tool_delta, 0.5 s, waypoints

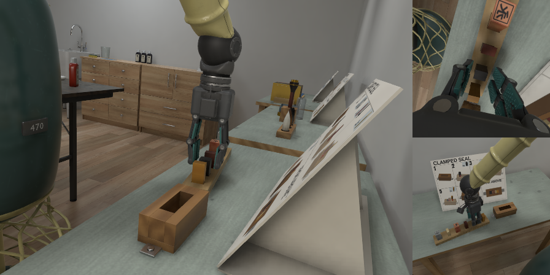R 25 211 623, 0 100 -1, 97 0 -23, 44. Camera 274, 3 26 96, 99 -11 0

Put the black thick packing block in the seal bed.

R500500497500500500471
